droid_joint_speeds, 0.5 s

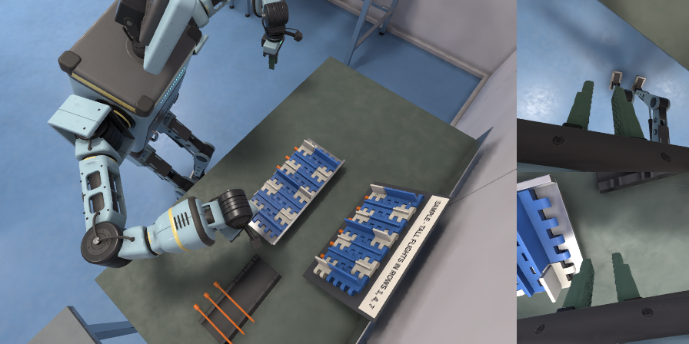R joints 119 55 -85 97 -88 97 -118, 527 -323 107, 0 0 -100, -34 -94 0, 24. L joints 140 72 -101 126 -78 94 -126, 394 330 132, 0 -1 -100, 0 -100 1, 24. Torso joints 397. Base. Camera 661 -504 962, -16 40 -90, 93 36 -1

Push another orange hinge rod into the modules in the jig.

[-0.11, 0.45, 0.02, -0.20, -0.08, -0.06, -0.66, 0.78, 0.00, 0.00, 0.00, 0.00, 0.00, 0.00, 0.00, 0.78, 0.001, 0.000, 0.000, 0.000]
